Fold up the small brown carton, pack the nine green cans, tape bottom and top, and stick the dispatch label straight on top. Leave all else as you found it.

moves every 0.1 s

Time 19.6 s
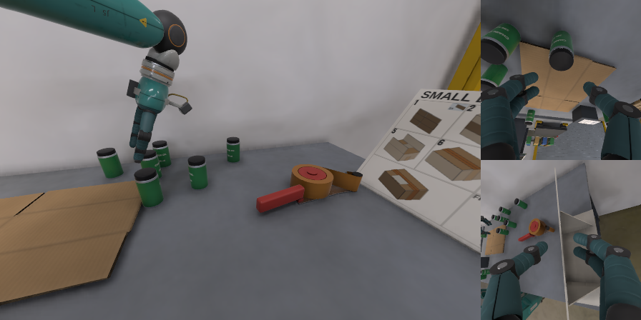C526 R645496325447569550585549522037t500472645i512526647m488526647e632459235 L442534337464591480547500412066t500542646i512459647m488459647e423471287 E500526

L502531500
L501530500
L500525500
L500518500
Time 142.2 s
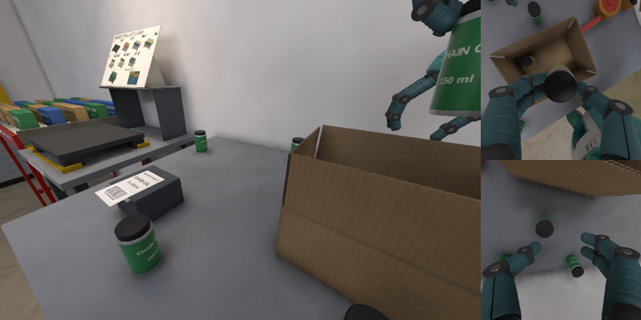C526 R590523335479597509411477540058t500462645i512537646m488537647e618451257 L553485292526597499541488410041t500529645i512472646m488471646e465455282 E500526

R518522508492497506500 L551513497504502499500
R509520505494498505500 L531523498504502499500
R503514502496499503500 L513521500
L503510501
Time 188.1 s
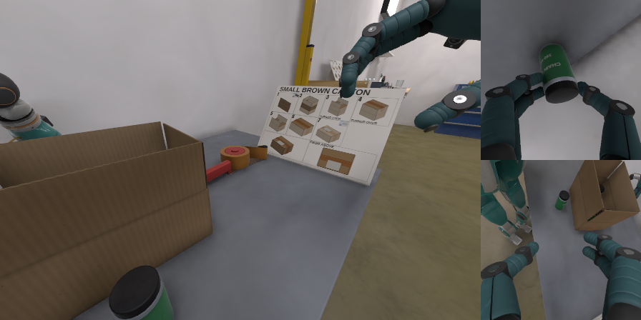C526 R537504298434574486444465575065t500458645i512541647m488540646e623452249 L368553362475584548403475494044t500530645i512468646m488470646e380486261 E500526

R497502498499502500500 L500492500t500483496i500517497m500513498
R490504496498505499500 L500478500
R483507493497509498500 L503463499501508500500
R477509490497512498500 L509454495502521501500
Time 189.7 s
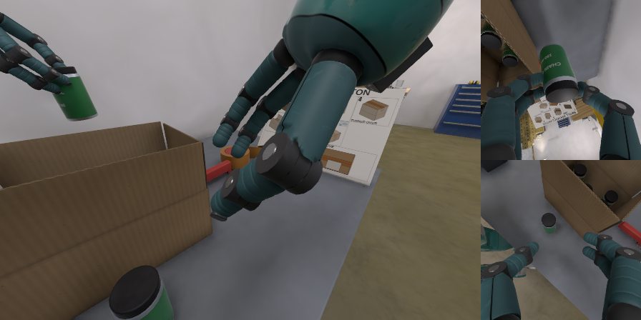C526 R494515282442581511501488599065t500458645i512541647m488540646e596438270 L419496333539579547461468587044t500530645i512469647m488471647e365461239 E500526

R471503490496513498500e463498518 L548476473501524500500
R471505489496513498500 L548478473501525499500
R471507489496513497500 L548482472501527499500
R472510489495514497500 L549489472501530500500
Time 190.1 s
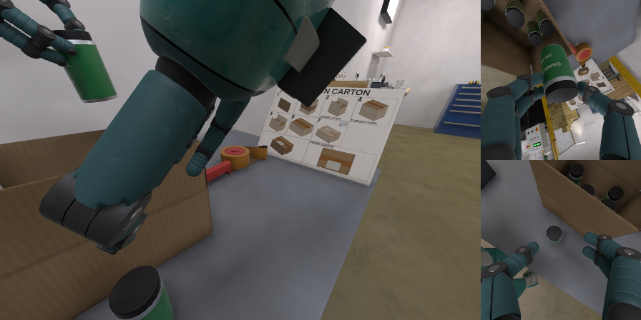C526 R481518277447583516520494598065t500458645i512541647m488540646e579439278 L440487321554579530497466594044t500530645i512469647m488471647e367461244 E500526

R476516491495515498500 L545498474501532500500
R481522493496515498500 L539510478501533500500
R488523495497512498500 L528520485501530501500e515515523
R494521497497509499500 L515524492501524501500
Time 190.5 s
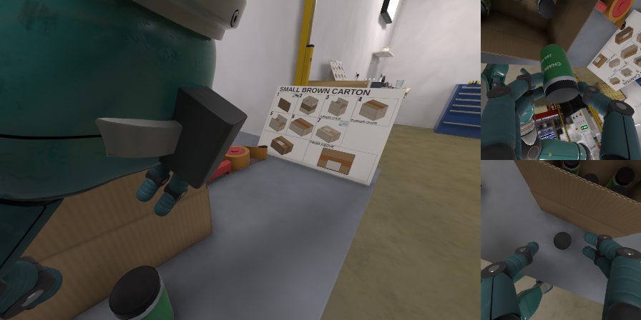C526 R473526274454586521539499592065t500458645i512541647m488540646e564447284 L457491310561579504541465584044t500530645i512469647m488471647e373466255 E500526

R498514499498505500500 L506518496501516500500
R500507500500502500500 L502510498
hold
R500500499
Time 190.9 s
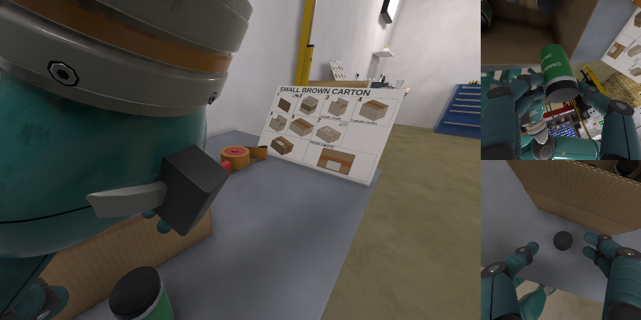C526 R472530274455587522544500590065t500458645i512541647m488540646e563450285 L458496309561579495552464577044t500530645i512469647m488471647e375470258 E500526

hold
hold
R498507501 L502518498
R496515502e497518504 L504537495500501500500
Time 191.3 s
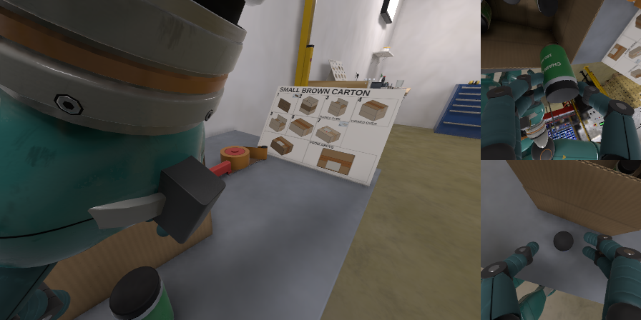C526 R472532274455587522544500590065t500458645i512541647m488540646e562451285 L459499309561579496552464578044t500530645i512469647m488471647e375471257 E500526

R495523502e497531506 L506546495
R494528503e499540505 L507545498
R496530502500500500500e501543503 L507545499
R499529500e501536500 L505542499
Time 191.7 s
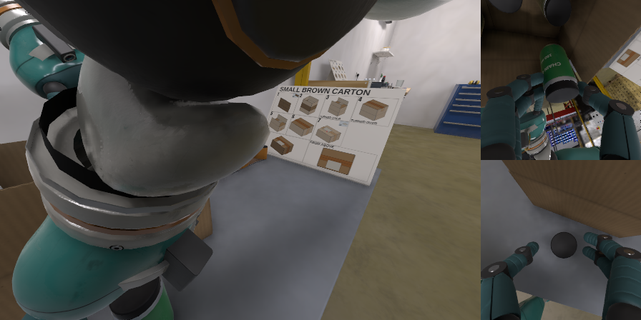C526 R470545275455587521544500590065t500458645i512541647m488540646e561467287 L462521307561579495553464577044t500530645i512469647m488471647e375480256 E500526

R500526499e503532499 L504539499
R500519500e505529498 L502535500
R500510500e504519498 L502534500
R500503500 L501533499
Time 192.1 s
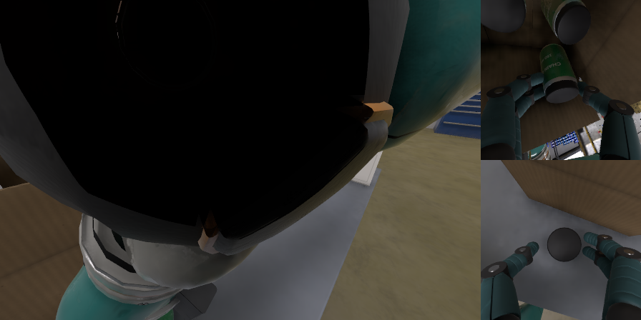C526 R470551275455587522544500590065t500458645i512541647m488540646e563479286 L463537307561579495553464577044t500530645i512469647m488471647e376488256 E500526

L501530499
L501527500
L501521500
L500516500
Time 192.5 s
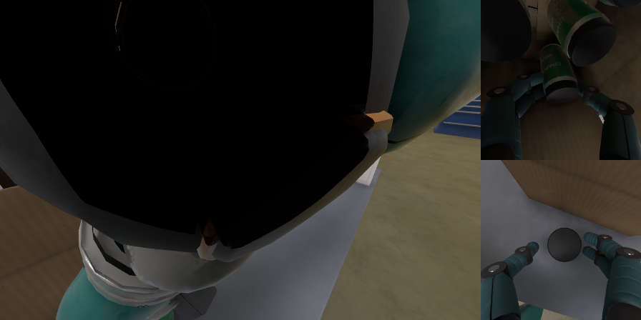C526 R470552275455587522544500590065t500458645i512541647m488540646e563479286 L463548307561579495553464577044t500530645i512469647m488471647e378494255 E500526

L499509500
hold
hold
Rt500504500i500496500m500496500 Lt500488497i500512497m500508498
Rt500512500i500488500m500488500 Lt500496499i500504499m500503499
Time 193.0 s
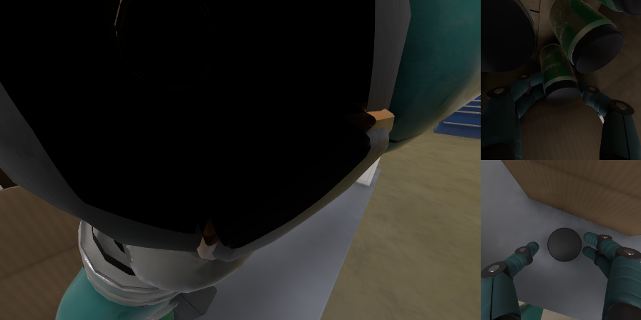C526 R470552275455587522544500590064t500459645i512540647m488540646e563479286 L463549307561579495553464577044t500530645i512469647m488471647e378495255 E500526

Rt500512500m500488500 Lt500501500i500499500m500499500
Rt500504500i500497500m500497500 Lt500502500i500498500m500498500
Rt500505499i500495499m500495499 L501500500t500503500i500497500m500497500
Rt500511497i500491498m500491498 Lt500504500i500496500m500496500
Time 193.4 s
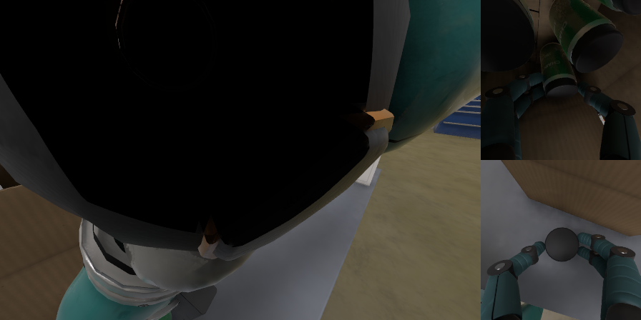C526 R470552275455587522544500590046t500468645i512532647m488532647e563479286 L463549308561579495553464577049t500533645i512466647m488469647e378495255 E500526

Rt500518495i500486497m500486497 Lt500505500i500496500m500494500
Ri500487497m500486497 Li500498500
Rt500517495i500486497m500486497 Lm500497500
Ri500487497 Lt500501500
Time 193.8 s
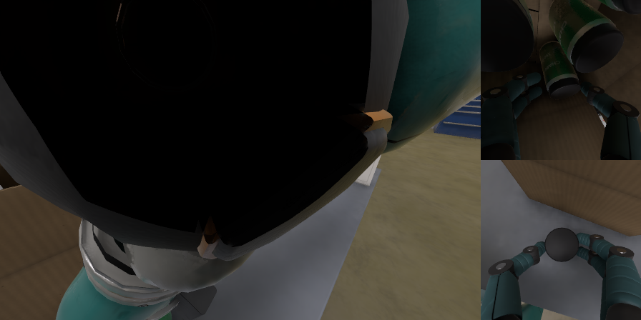C526 R470552275455587522544500590041t500471645i512529646m488530646e563479286 L464549308561579495553464577057t500538645i512463647m488464647e378495255 E500526

R500498500t500516496 L499498500
R500486500i500488497m500487497 L498489499
R500472500t500515496 L497477498
R500467500501498501500i500489497m500488497e505474501 L495464498
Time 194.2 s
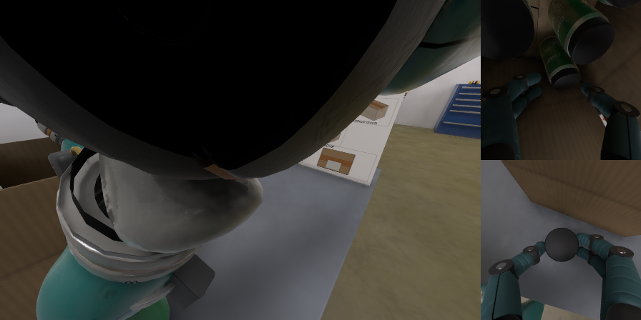C526 R470545275455587522544500590041t500471645i512529646m488529646e563475287 L463544307561579495553464577058t500538645i512463647m488463647e377492255 E500526

R500468500501497503500t500514496e507475500 L493456499
R500469500501496503500i500489498m500489498 L492452501
R500470501501497502500 L493453501
R498469501501498502500 L493452501
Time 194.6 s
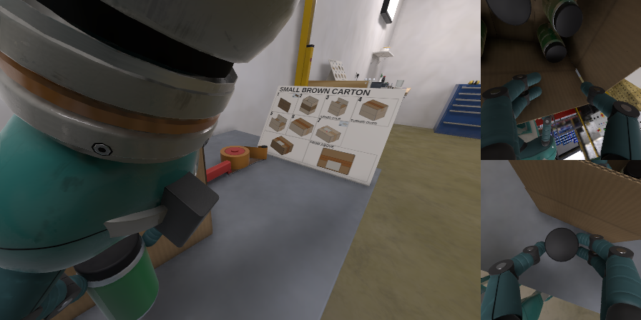C526 R470532275451585521540500592041t500471645i512529647m488530646e567465287 L460524307561579495553464577058t500538645i512463647m488463647e374482254 E500526

R497469501501498502500 L490453499500502500500
R497470501501498502500t500513497i500490498e504477497 L478456494500511503500
R497471502500498502500e504477497 L464462488500520505500
R496470503e503479496 L451476483500521506500
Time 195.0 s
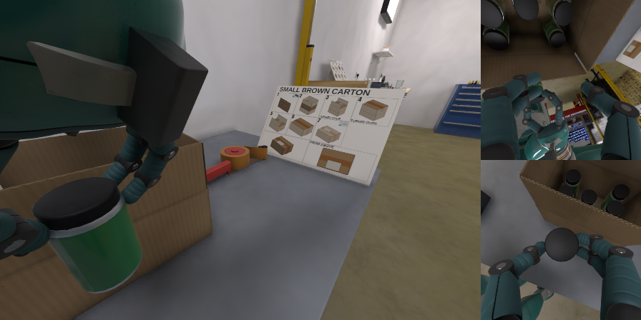C526 R468518275448583520537500593041t500471645i512529647m488529646e568455285 L450505304556582487565466568058t500538645i512463647m488463647e372473254 E500526

R495471504501499501500e501481496 L443492479501518505500
R493470505e499481496 L439500477501516504500
R492472505501500501500e498484497 L438506477500514504500
R491472508501501502500e497484496 L439507478500513504500
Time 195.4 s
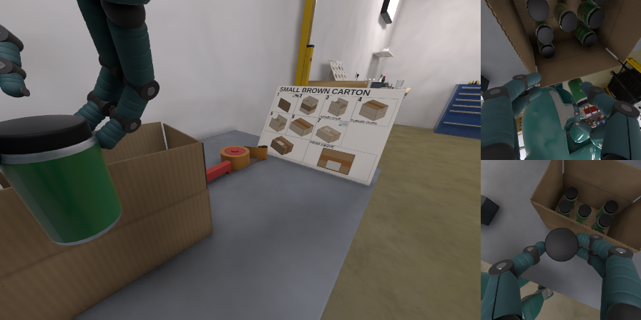C526 R466506277447582521536500593041t500471645i512529647m488529646e568448284 L424504294546585476582470550058t500538645i512463647m488463647e365467242 E500526

R490473510t500512497i500491498m500490498 L440508477501513504500
R488474511500501501500 L440509477501512504500
R486476512500502501500 L439510477501512504500
R485478514501502500500 L439510477501512504500
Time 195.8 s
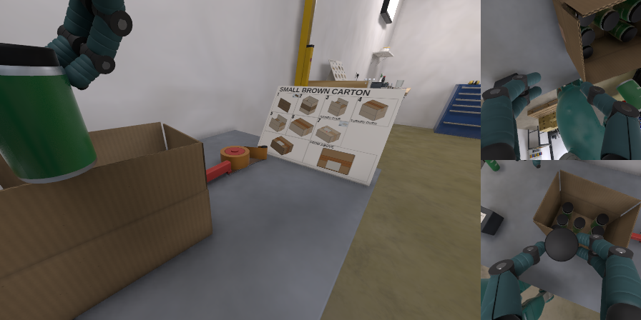C526 R461496281446581522537500593041t500470645i512529647m488529646e565442283 L400507286538588470590473535058t500538645i512463647m488463647e361462229 E500526

R484480516501503500500 L440509477501512504500
R483483518500504500500 L440508477501511504500
R482485519500504500500 L441508476501511504500
R482488521500505500500 L441508476502512504500
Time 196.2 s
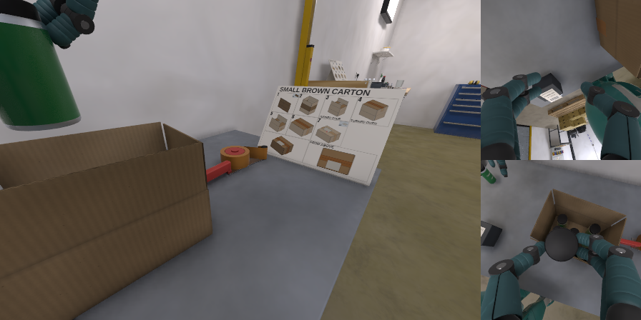C526 R453487290447581525542500591041t500470645i512529647m488529646e558439282 L370511274527590466596478517058t500538645i512463647m488463647e359455220 E500526

R481491522500505500500 L440508475502513505500
R481494522500506500500 L440507474501513505500
R481497523500507499500e476496497 L441506474501513504500
R482500524500508499500 L442507474502513504500
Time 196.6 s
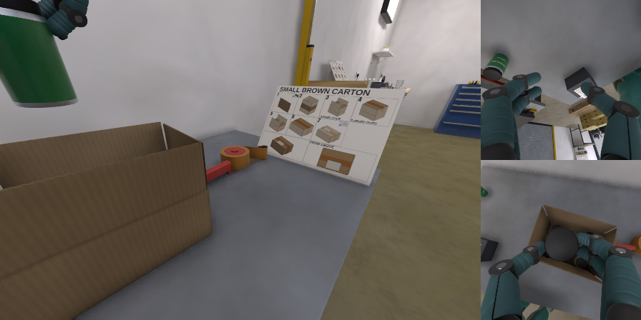C526 R446484299450582528549500587041t500470645i512529647m488529646e548439282 L347514265516592465599483501058t500538645i512463647m488463647e360451214 E500526

R482502524499509499500 L441507473502514504500
R484507523499510498500 L442507472502515504500
R485511522499511498500 L443508472503516505500
R487516518498513498500 L444513471503519506500
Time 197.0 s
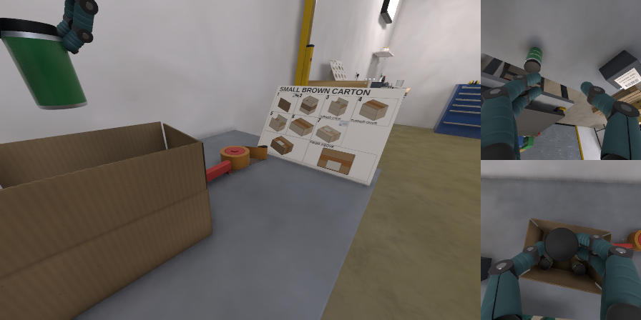C526 R438487310458584534563500578041t500470645i512529647m488529646e537440280 L318518251502594466597490476058t500538645i512463647m488463647e360449212 E500526

R491521514498514497500 L450519472503522506500
R495520509498512497500 L465525479503521505500
R498516504499509498500 L481526488503517504500
R500509501 L493517496502510503500
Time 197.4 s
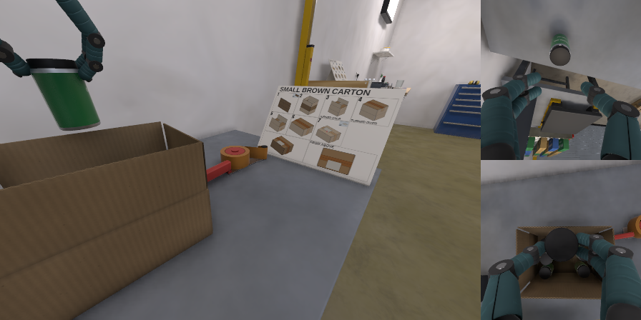C526 R435495315467587537575500567041t500470645i512529647m488529646e528444278 L302527243487595471587497451058t500538645i512463647m488463647e361448210 E500526

R500503500500501500500 L499506499
hold
hold
hold
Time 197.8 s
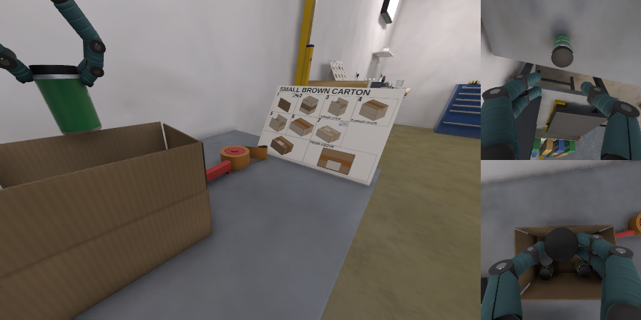C526 R435497315468587538576500565041t500470645i512529647m488529646e527444278 L301530242484595474584499446058t500538645i512463647m488463647e361447210 E500526

hold
R502515506500501500500e500505502 L501507501t500504500i500496500m500496500
R504531511e500514504 L501515502
R501542510e498522505 L502524502
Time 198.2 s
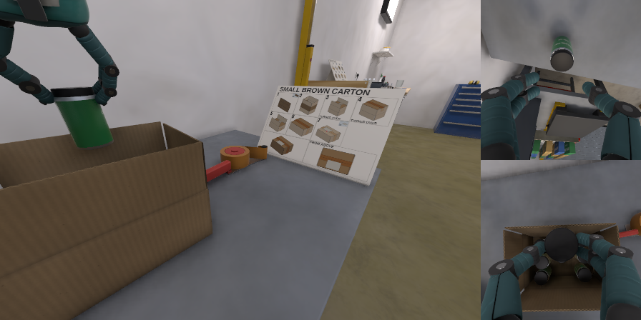C526 R436506318468587538577500564041t500471645i512529647m488529646e527448279 L301534243484595474585499447064t500541645i512460647m488460647e360449210 E500526

R498544506e495524503 L502528502
R497548503500501500500e494527503 L502532501
R497545502e494526501 L501530500
R499541502e495524501 L500526500
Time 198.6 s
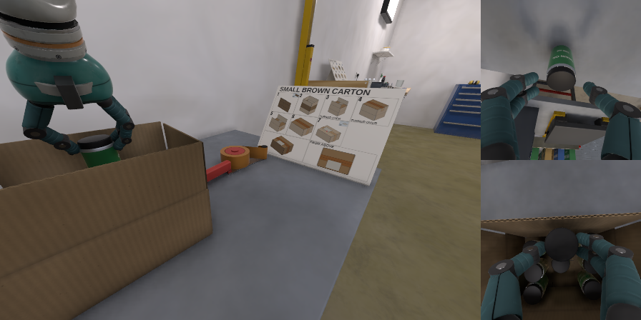C526 R435524319469587538577500564041t500470645i512529647m488529646e525459280 L302546243484595473585499447065t500542645i512460647m488460647e358456212 E500526

R499534501e496519500 L500518500
R500534500e496520499 L501510500
R500533500e496520498
R500530500e496518498
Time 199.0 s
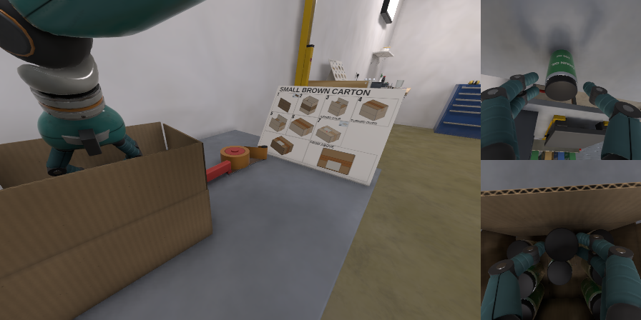C526 R435539320469587538577500564041t500470645i512529647m488529646e523468280 L302551243484595474585500447065t500542645i512460647m488460647e358460212 E500526

R500529499e496518498
R500522500e497514498
R500516500e498510498
R500509500e499505499
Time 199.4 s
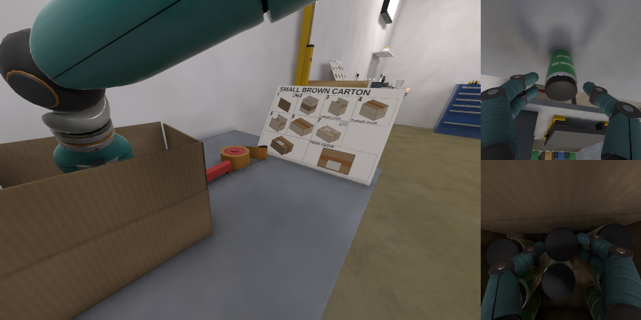C526 R435550320469587538577500564041t500471645i512529647m488529646e521474279 L302551243484595474585499447065t500542645i512460647m488460647e358459212 E500526

Re500502500
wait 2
Rt500509498i500493499m500493499 Lt500496500i500504500m500504500
Rt500503500i500498500m500497500 Lt500488500i500512500m500512500
Rt500499500i500501500m500501500 Lt500488500i500512500m500512500
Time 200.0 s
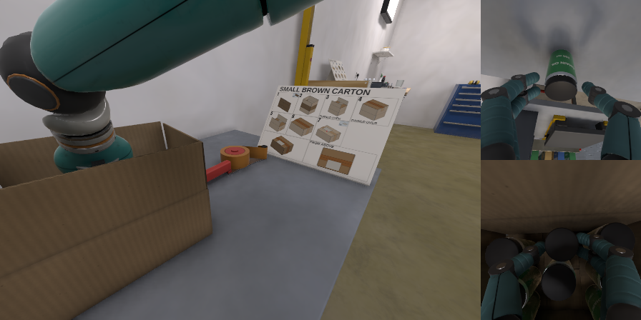C526 R435550320469587538577500564042t500470645i512530647m488530647e521475279 L302551243484595474585499447058t500538645i512463647m488463647e358459212 E500526

Rt500498500i500502500m500502500 Lt500496500i500503500m500502500
Rt500497500i500503500m500503500 Lt500495499i500504499m500504499
Rt500496500i500504500m500504500 L499500500t500489497i500508498m500508498
Rt500494500i500507500m500506500 Lt500482495i500514497m500514497
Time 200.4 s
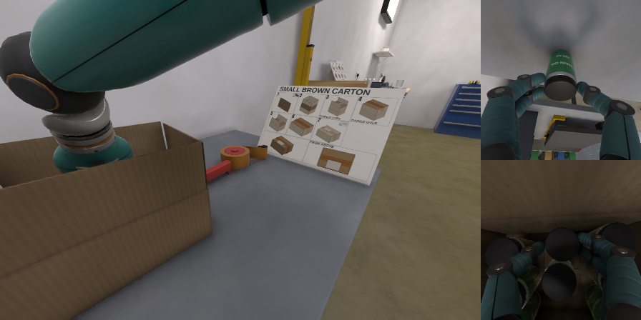C526 R435550320469587538577500564047t500468646i512532647m488533647e521475279 L302551243484595474585499447045t500531645i512470646m488470646e358459212 E500526

Ri500507500 L500500500i500513497
Ri500506499m500502500 Lt500484496i500514497m500513497
Ri500505499 Li500513497
R501499501t500499500 L500498500t500485496i500512497
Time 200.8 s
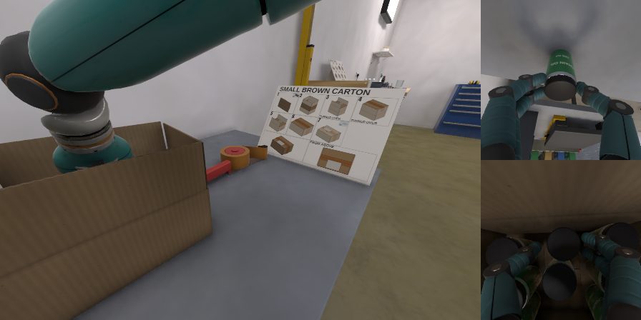C526 R435550320469587538577500564058t500463645i512538646m488537647e521475279 L302551243484595474585499447040t500529645i512472646m488472646e358459212 E500526

R500489501 L500486500m500511498
R500477500i500501500 L502470502500499499500t500486497i500511498
R501464499i500498501e507476503 L512458508498494493500t500487497m500510498
R503456498e508470503 L525453515496489486500i500510498
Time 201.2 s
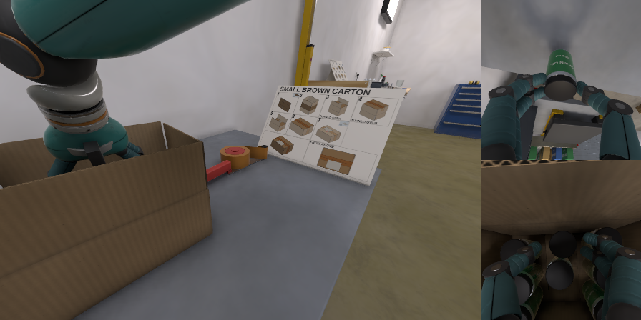C526 R435541320469587538577500564059t500462645i512540646m488537647e523469280 L304540244489595472586495450040t500529645i512472646m488472646e359454212 E500526

R503452497i500497500e509469502 L537457521497487486500t500488497
R503453497i500498500e509471501 L546465524498488489500i500509498m500509498
R503453497e507472500 L550470525498490491500t500489497m500508498
R503454497e507474499 L551472525499491493500
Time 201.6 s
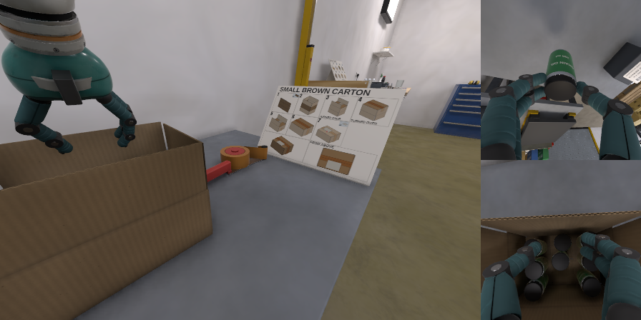C526 R436523318468587539577500564058t500462645i512537647m488537647e527456281 L320525253509595469591480464040t500529645i512472647m488472646e360452213 E500526

R503461498e506479498 L552474525500491494500t500490497i500508498
R504470500e506485498 L553475525500490495500
R509478504e510488501 L554475525500491496500
R514483506e515490503 L555476524500491496500
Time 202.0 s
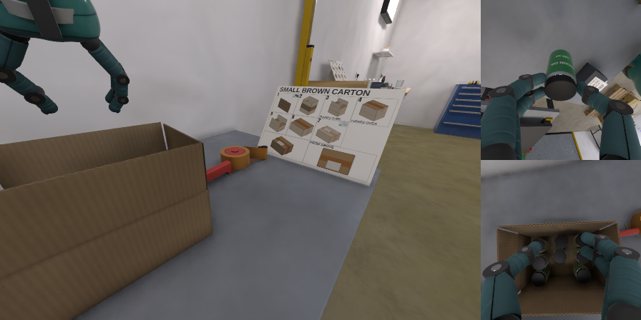C526 R438506318468587538577500564058t500462645i512537647m488537647e530448280 L347512264521593471594472478041t500529645i512472646m488472646e361448213 E500526

R520489507e520493505 L555477524500491497500
R523492508e523495505 L555477523500492498500
R525499508e524498505 L556479523500492498500
R525501508e524499505 L557479522500491499500
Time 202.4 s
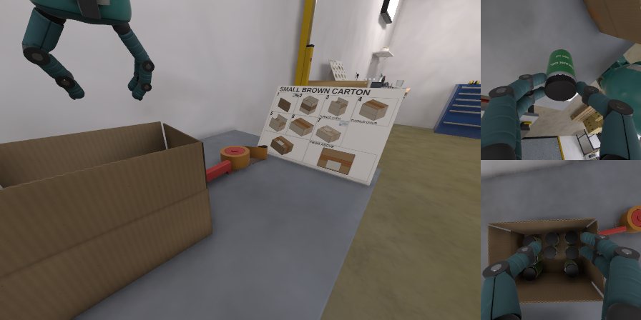C526 R447502321468587538577500564058t500462645i512537647m488537647e539446283 L368503273526593473595470488041t500529645i512472646m488472646e360449215 E500526

R524501508e523499504 L557480522500491500500e500510519
R525501509e523500504 L557481522500491501500
R525499509e523500502 L558481522500491502500
R525500509e523500502 L559484521499491502500
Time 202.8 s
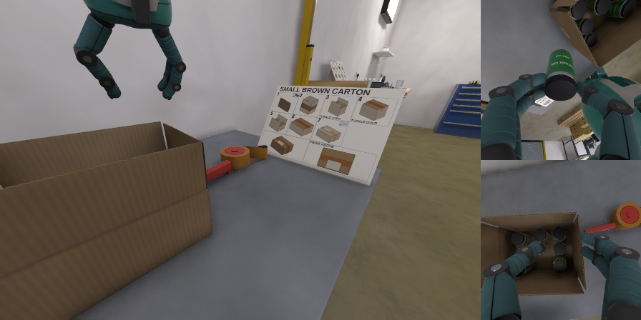C526 R459503325469587538577500564058t500462645i512537647m488537647e550446284 L396494284528593477596472502041t500529645i512472646m488472646e361455227 E500526

R524498508e522499501 L559484521498491503500
R525498508e522500500 L559487521498490503500
R524494509e522498499 L560489521498490504500e523499545
R524495508e521498499 L560493520497489506500e528490545
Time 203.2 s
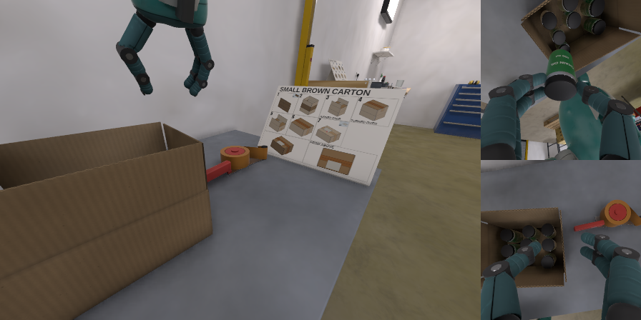C526 R470501329468587539577500564058t500462645i512537647m488537647e559445284 L422488293525594478596478516041t500529645i512472646m488472646e369459247 E500526

R524495507499500500500e521499499 L560500520495488508500e534491547
R523492508e520497497 L557507520495487510500e538491544
R519493507 L543516515494487510500e533493533
R514496504 L525521509494488509500e523499521
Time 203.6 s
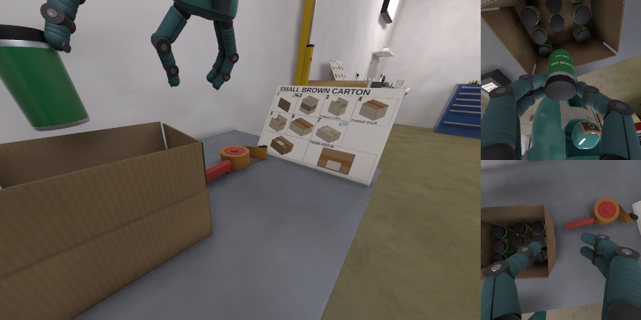C526 R480498332468587538577500564058t500462645i512537647m488537647e567444283 L445491300516595474593494535041t500529645i512472646m488472646e384455265 E500526

R506498502 L510516504496493505500e511502510
R501499500
hold
hold
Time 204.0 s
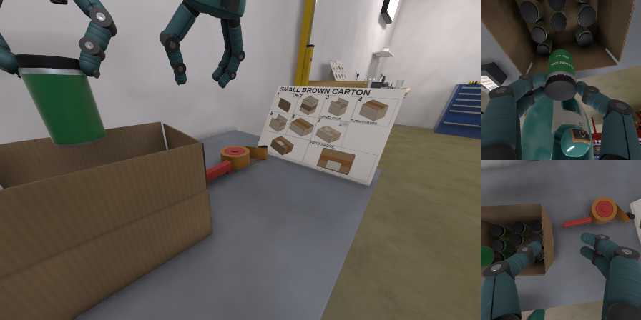C526 R481498332469587538577500564058t500462645i512537647m488537647e569444283 L448495301513595471591500541041t500529645i512472646m488472646e387455268 E500526

L503517495500499500500
L505536492
L504545493
L503545495t500488497i500509498
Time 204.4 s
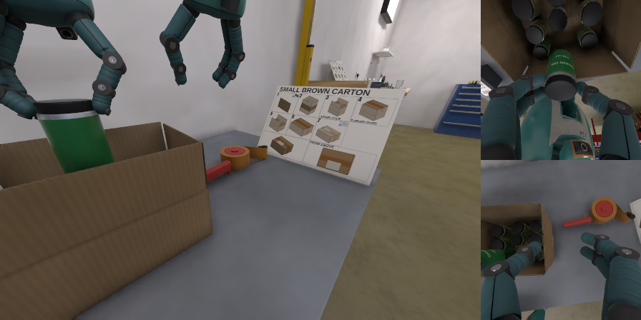C526 R481498333469587538577500564058t500462645i512537647m488537647e569444283 L450508299513595471591500542041t500529645i512472646m488472646e386461268 E500526

L504545495
L503544496
L502539498
L501535499
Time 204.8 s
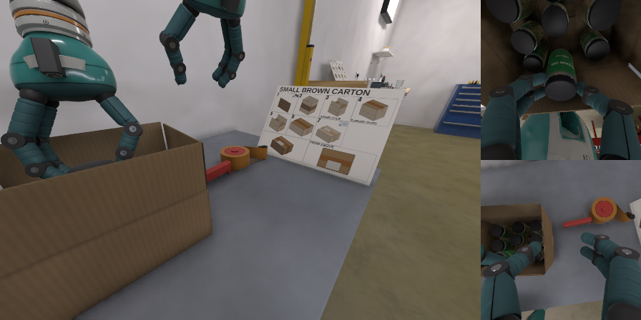C526 R481498332469587538577500564058t500462645i512537647m488537647e569444283 L451525298513595471591500542041t500529645i512472646m488472646e385470268 E500526

L501533499
L500533499
L500530499
L500527499
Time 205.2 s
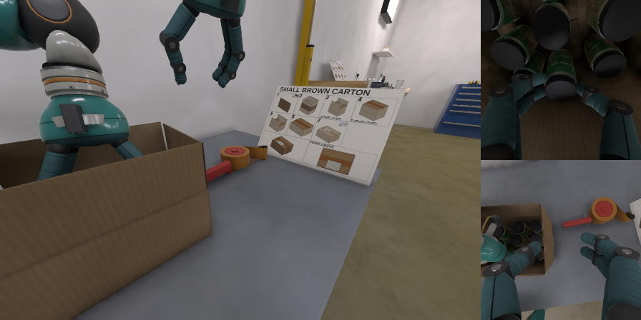C526 R481498333469587538577500564058t500462645i512537647m488537647e569444283 L451542297513595471591500542041t500529645i512472646m488472646e386477268 E500526

L500521500
L500516500
L501508500
L500502500
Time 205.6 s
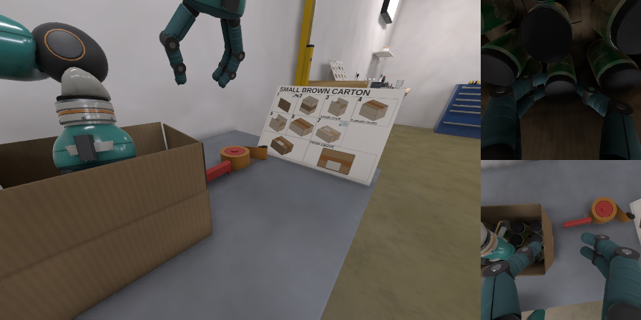C526 R481498333469587538577500564058t500462645i512537647m488537647e569444283 L451549297513595471591500542041t500529645i512472646m488472646e386481268 E500526

L500499500
hold
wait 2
Rt500492500i500508500m500508500 L500500500t500494499i500504499m500504499
Lt500501500i500501500m500501500
